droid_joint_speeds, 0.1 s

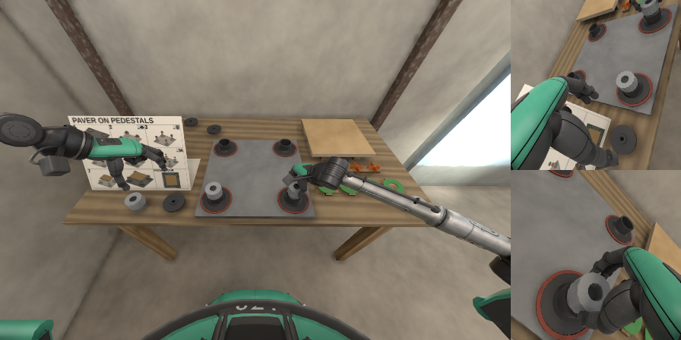R joints 41 53 -61 115 29 -63 52, 468 -150 84, 0 0 -100, 98 18 0, 50, tips 16 13 124, 24 78 125, 6 77 125, -10 43 56, -22 41 51. L joints 94 94 -95 123 100 -50 -21, 400 298 232, 0 0 -100, -71 70 0, 84, tips 15 2 124, 23 -96 126, 6 -96 125, -10 -40 66, -21 -39 59. Torso joints 310. Base. Head 0 45. Camera 107 0 586, 66 0 -75, 0 -100 0

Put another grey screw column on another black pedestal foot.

[-0.04, -0.30, 0.04, -0.05, -0.38, -0.66, 0.64, 0.63, 0.000, 0.000, 0.000, 0.000, 0.000, 0.000, 0.000, 0.000, 0.000, 0.000, 0.000, 0.000, 0.000, 0.000, 0.000, 0.00, -0.01, 0.00, -0.01, 0.00, 0.00, 0.00, 0.13, 0.000, 0.000, 0.000, 0.000, 0.000, 0.000, 0.000, 0.000, 0.000, 0.000, 0.000, 0.000, 0.000, 0.000, 0.000, 0.000, 0.000, 0.000, 0.00, 0.00, 0.00]
